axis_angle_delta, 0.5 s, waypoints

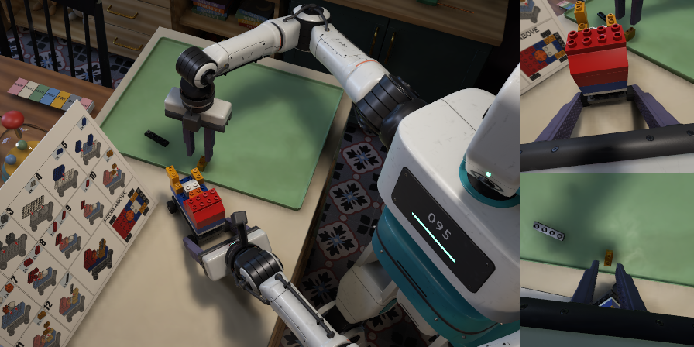R 303 -501 66, 0 0 -100, -65 76 0, 32. L 372 -330 20, -1 -77 -64, -100 1 0, 89. Base. Camera 658 230 1110, -34 -48 -81, -85 52 5

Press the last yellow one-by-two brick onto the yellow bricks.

right position: -0.1 0.1 -2.6; rotation: 0.47 0.64 0.61 0.3
left position: 0.0 0.0 0.0; rotation: 0.32 -0.32 0.89 0.2; gripper: 8.0
base: -0.1 0.0 0.0
